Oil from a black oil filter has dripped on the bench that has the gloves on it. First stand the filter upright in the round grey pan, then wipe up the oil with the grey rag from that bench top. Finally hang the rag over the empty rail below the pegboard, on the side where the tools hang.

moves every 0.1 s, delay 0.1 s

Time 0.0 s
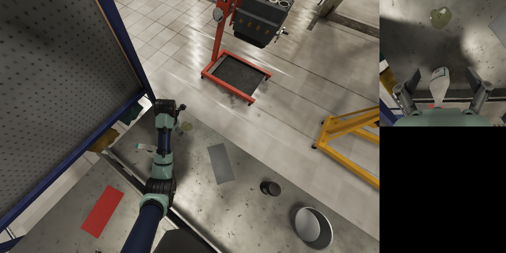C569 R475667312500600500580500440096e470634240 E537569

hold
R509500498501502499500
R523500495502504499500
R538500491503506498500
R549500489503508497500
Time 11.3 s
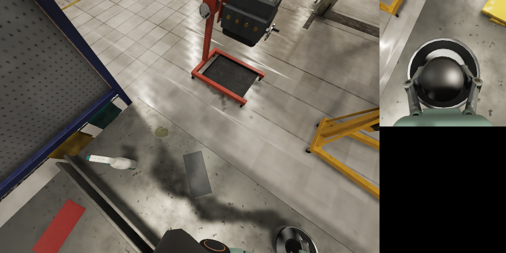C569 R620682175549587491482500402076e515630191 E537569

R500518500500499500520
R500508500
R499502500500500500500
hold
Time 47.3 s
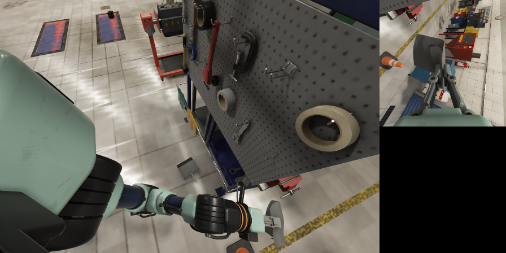C560 R561622239588546487545411493004e453646255 E613560

hold
hold
hold
hold
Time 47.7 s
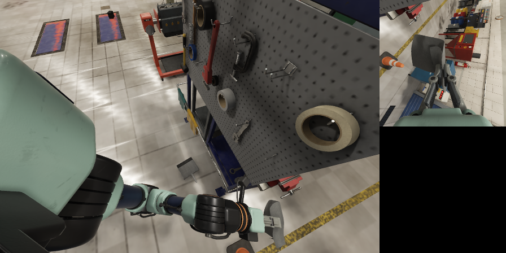C560 R561622239588546487545411493004e453646255 E613560

hold
hold
hold
hold
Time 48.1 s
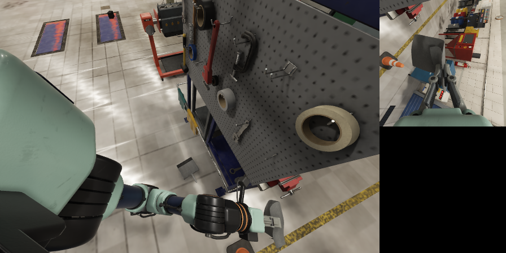C560 R561622239588546487545411493004e453646255 E613560

hold
R500501500
R500504500e500504500
R500509500e500509500
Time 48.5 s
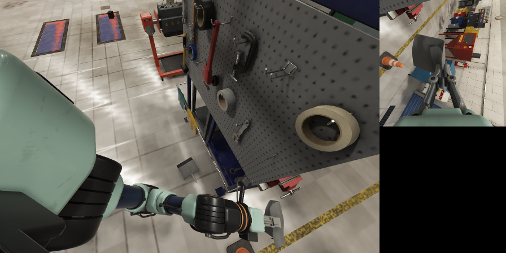C560 R561622239588546487545411493004e453646255 E613560

R500513500e501514500
R500516500e501518500
R500520500e500520500
R500524500e498521500
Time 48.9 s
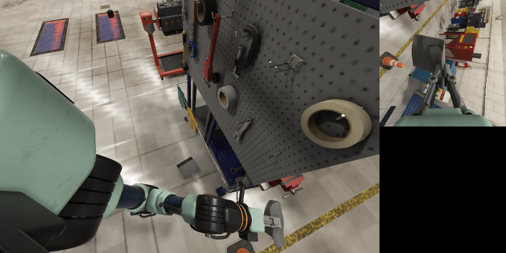C560 R561622239588545487545411493004e453645255 E613560

R500528500e495522501
R500525500e497522500
R500522500e499522500
R500520500e500521500
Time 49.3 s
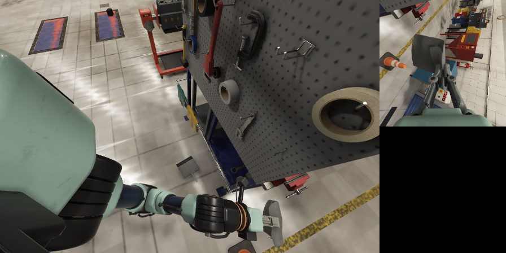C560 R561624239588545487545411493004e451645255 E613560

R500520500e501521500
R500520500e501521500
R500521500e500521500
R500522500e500521500
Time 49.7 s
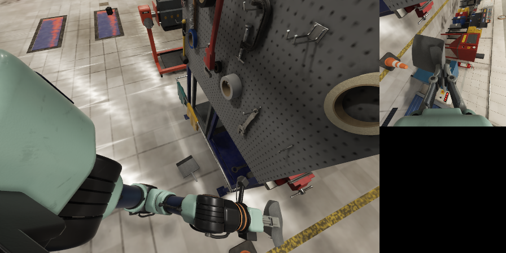C560 R561624239588546487545411493004e451645255 E613560

R500520500e501521500
R500522500e500522500
R500520500e501521500
R500520500e501521500
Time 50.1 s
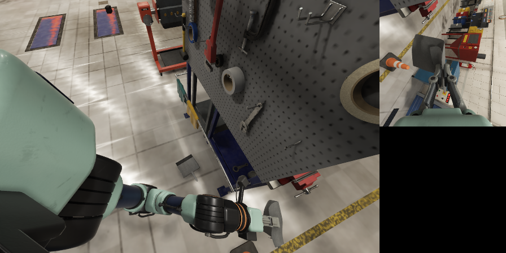C560 R561624239588546487545411493004e451645255 E613560

R500522500e500522500
R500521500e500522500
R500522500e500522500
R500520500e501522500
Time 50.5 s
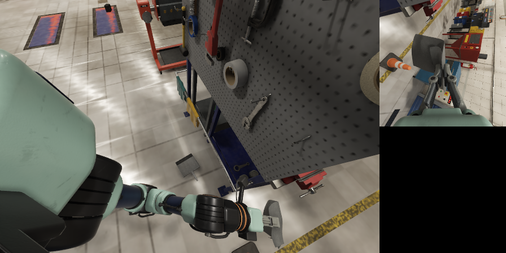C560 R561624239588545487545411493004e451645255 E613560

R500521500e500522500
R500522500e500522500
R500523500e500522500
R500521500e500522500
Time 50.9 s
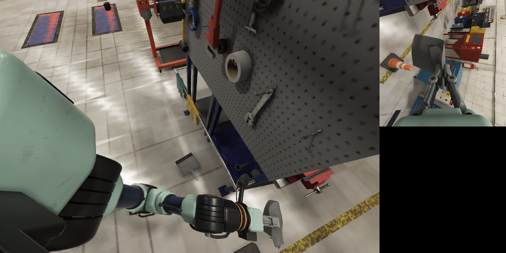C560 R561624239588546487545411493004e451645255 E613560

R500521500e500521500
R500520500e500521500
R500521500e500521500
R500521500e500521500
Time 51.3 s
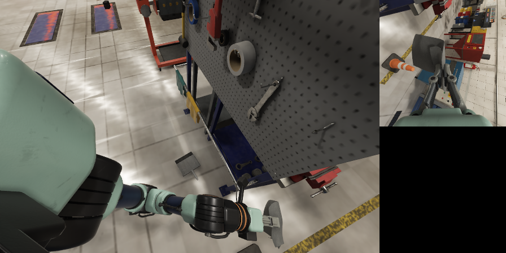C560 R561624239588545487545411493004e451645255 E613560

R500521500e500521500
R500521500e500521500
R500518500e502521500
R500516500e505521499
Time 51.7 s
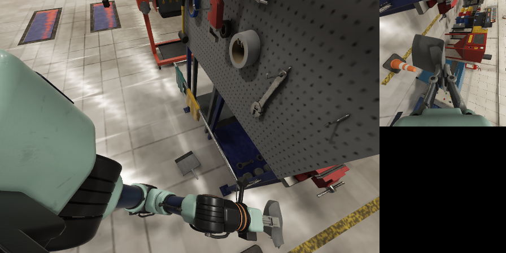C560 R561624239588546487545411493004e451645255 E613560

R500511500e505517499
R500507500e503510500
R500503500
hold
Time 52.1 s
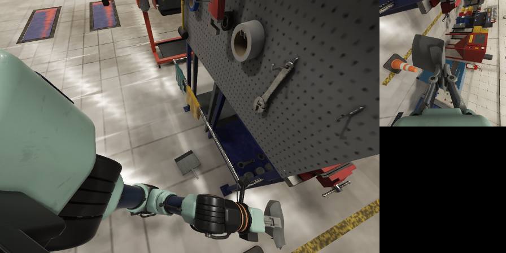C560 R561622239588545487545411493004e453646255 E613560

hold
hold
R498504514500498502500
R495508530500495504500
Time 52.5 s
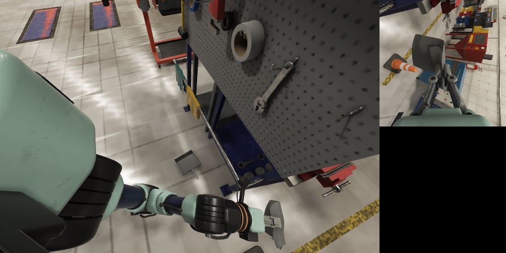C560 R561622240588546488545411493004e453646255 E613560

R493511544499492506500
R492513550499491507500
R492513555500490508500
R492514557500489508500
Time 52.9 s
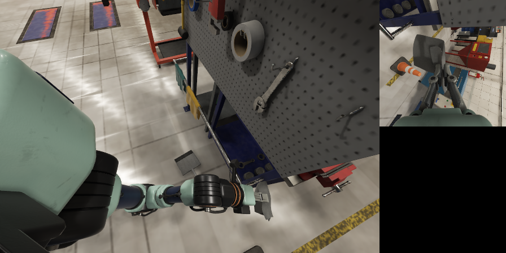C560 R558627258585553495553415500004e451646255 E613560

R492514556500489508500
R491514557500489508500
R491514556500490508500
R492513555499490508500
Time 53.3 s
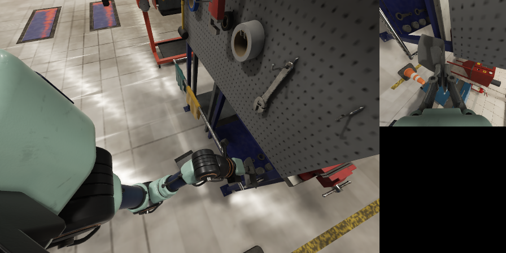C560 R554632281579561507561421508003e454646256 E613560

R492513555499489508500
R492514556500489509500
R492514555500490508500
R491514554500490508500
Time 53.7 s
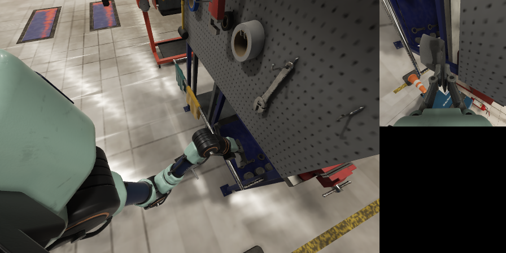C560 R551638304570570516568429518003e460645261 E613560

R492521549500491507500
R493531543500492506500
R496542526501494503500
R497551511501497500500
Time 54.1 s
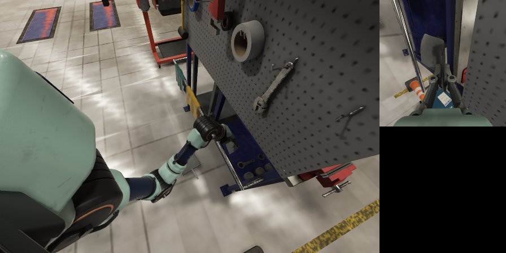C560 R548648324561576522571435527003e464644266 E613560

R496552500502499498500
R493550497502499496500
R487542495503499494500
R481533492503500492500
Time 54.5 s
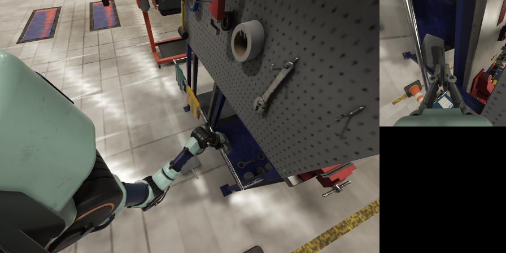C560 R546669324564573525568432527003e456646260 E613560

R478527491504500491500
R479524491504500491500
R483522493504500491500
R486521495503500491500
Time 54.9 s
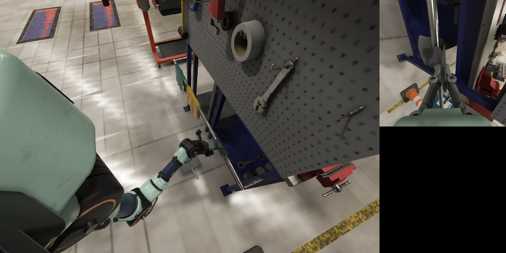C560 R537680321572563528559423523003e446645249 E613560

R490519496503500492500
R492517497503500493500
R495511498
R498504499501499498500
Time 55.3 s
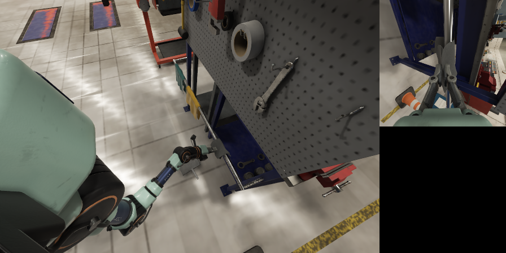C560 R533688319579554531550416519003e441644242 E613560

hold
R500500500
hold
hold
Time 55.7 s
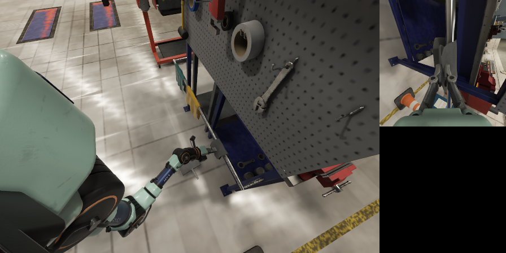C560 R533688319579553532549415519003e441644241 E613560

hold
hold
hold
hold
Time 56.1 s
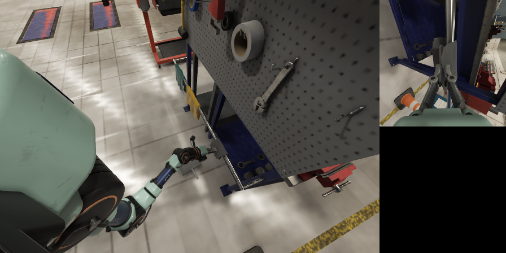C560 R533688319579553532549415519003e441644241 E613560

hold
hold
hold
hold
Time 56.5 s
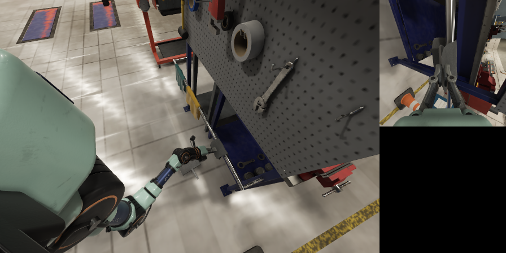C560 R533688319579553532549415519003e441644241 E613560

hold
hold
hold
hold
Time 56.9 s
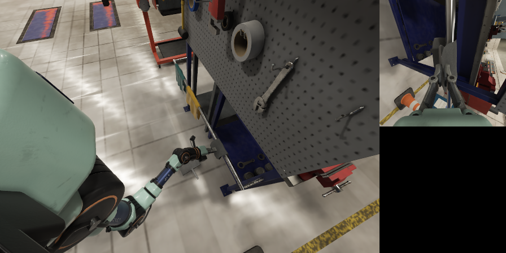C560 R533688319579553532549415519003e441644241 E613560

hold
hold
hold
R500500500500500500535
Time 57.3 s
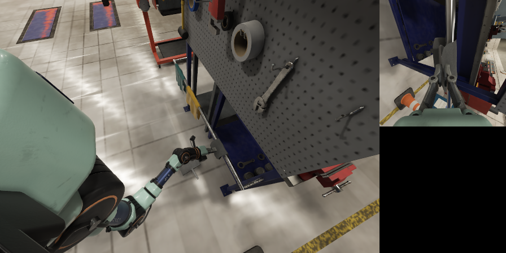C560 R533688319579553532549415519003e441644241 E613560

hold
hold
hold
hold
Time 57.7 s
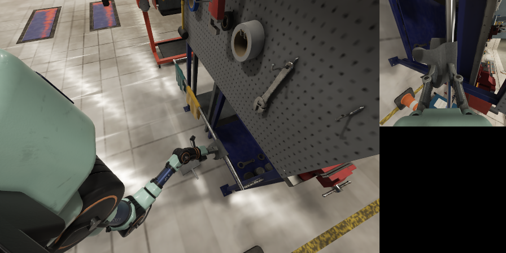C560 R533688319579553532549415519031e441644241 E613560

hold
R496500496
R486499488499500501500
R475496480499500501540
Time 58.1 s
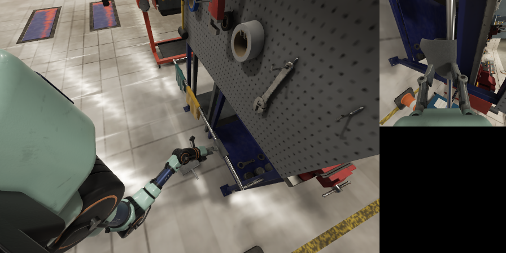C560 R532688318579553531549415519039e440644241 E613560

R469491473498501502540
R468482471498501504540
R470471472497500506540
R473466474497500507533
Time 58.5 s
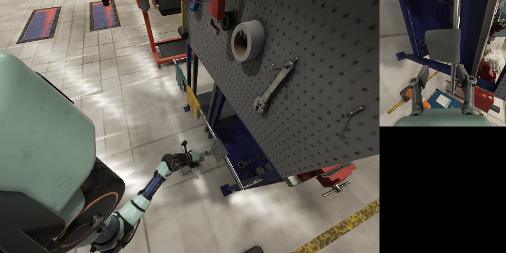C560 R519682307576558529554418521070e434640229 E613560

R479470480498500506500
R486478487498500505500
R494488493
hold
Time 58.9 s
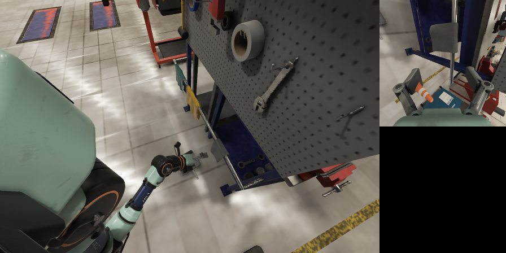C560 R511671300571565528560424524096e429635219 E613560

hold
hold
hold
hold
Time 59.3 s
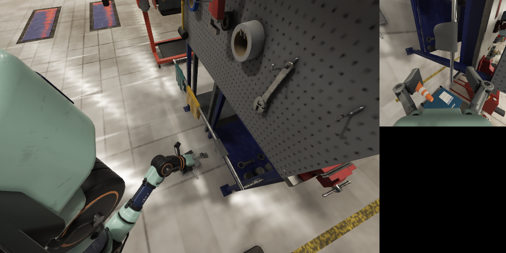C560 R511671299571565527560424524096e428635219 E613560

hold
hold
hold
hold
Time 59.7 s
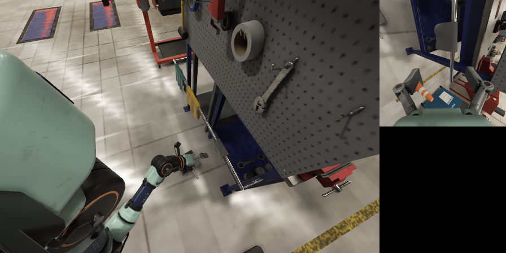C560 R511671299571565527560424524096e428635219 E613560

hold
hold
hold
hold
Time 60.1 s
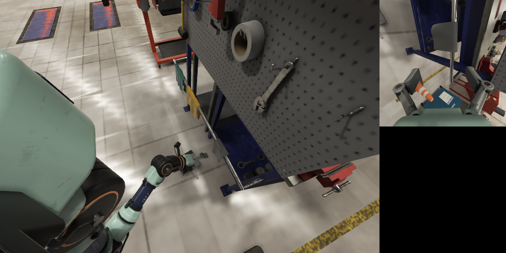C560 R511671299571565527560424524096e428635219 E613560

hold
hold
hold
hold
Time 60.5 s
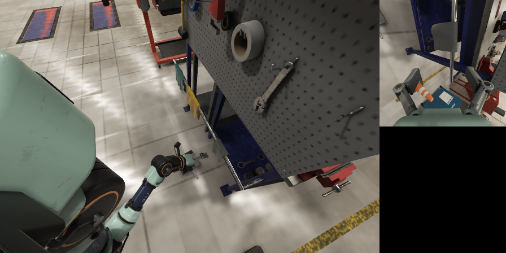C560 R511671299571565527560424524096e428635219 E613560

hold
hold
hold
hold
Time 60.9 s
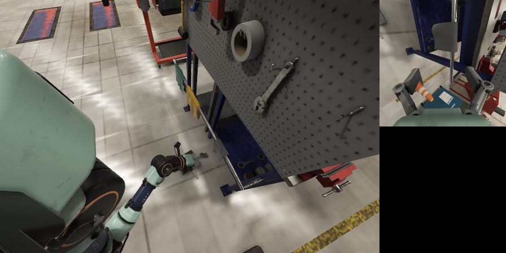C560 R511671299571565527560424524096e428635219 E613560

hold
hold
hold
hold
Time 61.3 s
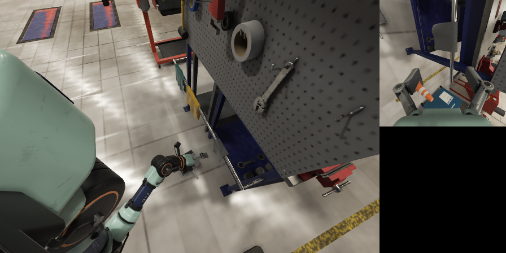C560 R511671299571565527560424524096e428635219 E613560

hold
hold
hold
hold
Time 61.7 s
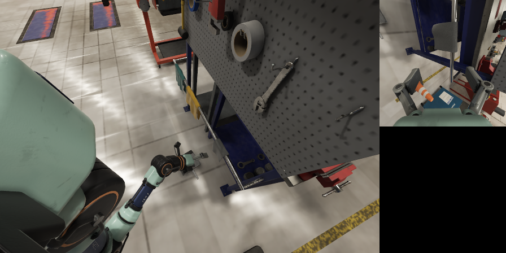C560 R511671299571565527560424524096e428635219 E613560

hold
hold
hold
hold
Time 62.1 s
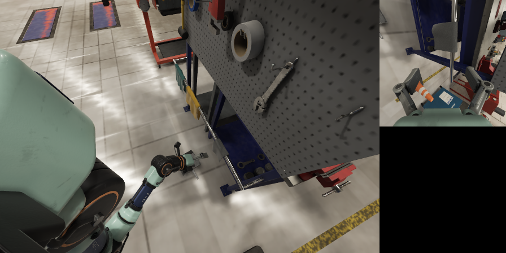C560 R511671299571565527560424524096e428635219 E613560

done
